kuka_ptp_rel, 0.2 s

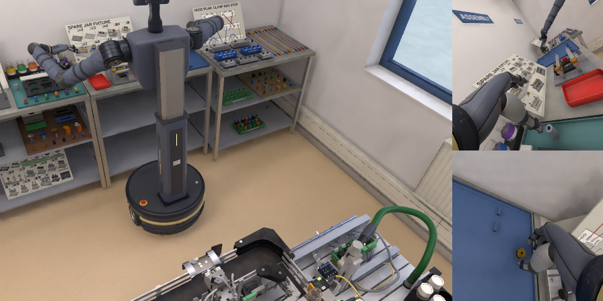R joints 84 57 -111 66 -113 36 -130, 646 -502 41, 0 0 -100, 92 -39 -1, 25, tips 15 19 125, 15 74 125, 7 44 74, -10 40 66, -21 39 60. L joints 38 39 -6 63 102 -91 -76, 581 328 143, 15 -48 -86, -25 83 -50, 96, tips 15 12 123, 21 -106 124, 4 -106 125, -13 -107 122, -28 -104 102. Torso joints 732. Base. Camera -1597 701 1247, 61 -45 -65, -53 -84 8

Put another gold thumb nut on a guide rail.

R: PTP_REL {A1 -0.33, A2 0.07, A3 -0.05, A4 -0.01, A5 -0.21, A6 -0.35, A7 0.22}
